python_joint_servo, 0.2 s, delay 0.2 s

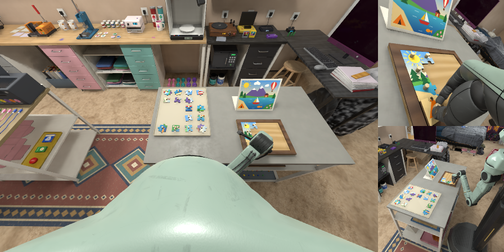R joints 51 7 120 -1 -87 1, 417 -399 49, 3 -2 -100, 62 -79 4, 0, tips 20 44 148, 22 69 150, 8 54 76, -14 52 68. Torso joints 587. Base. Head 0 57. Camera 99 -18 755, 54 1 -84, 0 -100 -1
arm.servo_j([0.891, 0.118, 2.096, -0.009, -1.523, 0.010])
arm.gripper.move(0.000)
arm.move_thumb(0.020, 0.044, 0.148)
arm.move_index(0.022, 0.069, 0.150)
arm.move_middle(0.008, 0.054, 0.076)
arm.move_ring(-0.014, 0.052, 0.068)
torso.move(0.587)
base.move(0.000, 0.000, 0.000)
head.move(0.000, 1.000)

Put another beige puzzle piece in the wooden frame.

arm.servo_j([0.893, 0.114, 2.091, -0.008, -1.514, 0.009])
arm.move_thumb(0.021, 0.055, 0.144)
arm.move_index(0.024, 0.057, 0.146)
arm.move_middle(0.008, 0.053, 0.076)
